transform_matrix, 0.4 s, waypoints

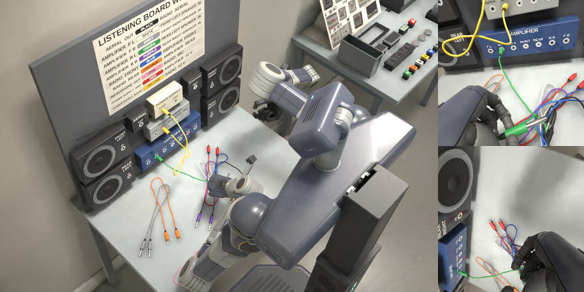R 475 -253 226, 37 93 -5, 4 -7 -100, 12, tips 18 28 107, 18 67 108, 6 43 74, -10 40 66, -21 39 59. L 365 10 125, 16 -36 -92, -92 -40 0, 1, tips 18 -35 106, 19 -56 108, 7 -45 63, -10 -43 56, -22 -42 51. Base. Camera -272 718 1571, 42 -45 -79, -71 -70 2
right matrix: 0.928 0.035 0.372 0.475 -0.369 -0.073 0.927 -0.253 0.060 -0.997 -0.055 0.226; gripper: 0.012; thumb: 0.018 0.028 0.107; index: 0.018 0.067 0.108; middle: 0.006 0.043 0.074; ring: -0.010 0.040 0.066; little: -0.021 0.039 0.059
left matrix: 0.369 -0.915 0.161 0.365 -0.843 -0.403 -0.358 0.010 0.392 -0.004 -0.920 0.125; gripper: 0.001; thumb: 0.018 -0.035 0.106; index: 0.019 -0.056 0.108; middle: 0.007 -0.045 0.063; ring: -0.010 -0.043 0.056; little: -0.022 -0.042 0.051
base: 0.000 0.000 0.000

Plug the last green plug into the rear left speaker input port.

right matrix: 0.927 0.035 0.373 0.475 -0.369 -0.074 0.926 -0.253 0.060 -0.997 -0.056 0.225; gripper: 0.013; thumb: 0.018 0.027 0.107; index: 0.017 0.067 0.108; middle: 0.006 0.044 0.074; ring: -0.010 0.040 0.065; little: -0.021 0.040 0.059
left matrix: 0.381 -0.911 0.156 0.359 -0.842 -0.411 -0.349 0.021 0.383 0.002 -0.924 0.124; gripper: 0.000; thumb: 0.020 -0.051 0.096; index: 0.022 -0.040 0.098; ring: -0.011 -0.044 0.055; little: -0.021 -0.041 0.051
